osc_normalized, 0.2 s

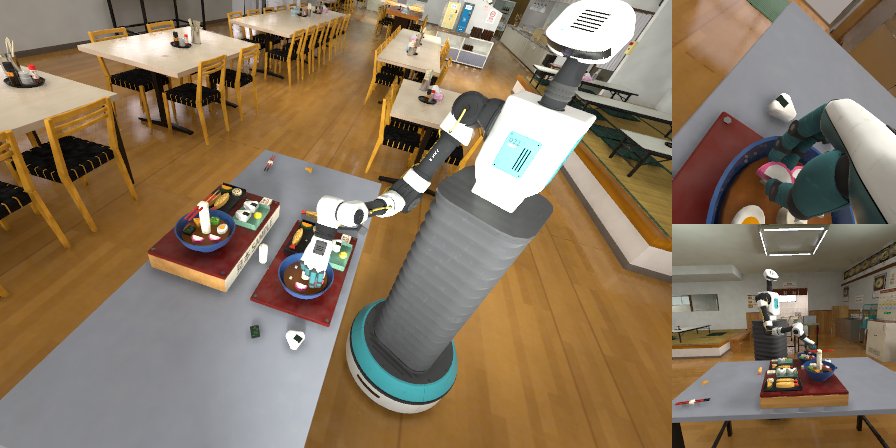R 522 -235 863, 1 1 -100, 87 50 1, 13, tips 14 32 124, 24 59 126, 6 61 125, -10 43 56, -22 42 51. Base. Camera 1007 138 1602, -62 -45 -64, -69 70 17

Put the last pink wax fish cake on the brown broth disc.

[0.003, 0.000, -0.015, 0.001, 0.001, 0.005, 0.99, 0.000, 0.000, 0.000, 0.000, 0.000, 0.000, 0.000, 0.000, 0.000, 0.000, 0.000, 0.000, 0.000, 0.000, 0.000, 0.000, 0.000, 0.000]
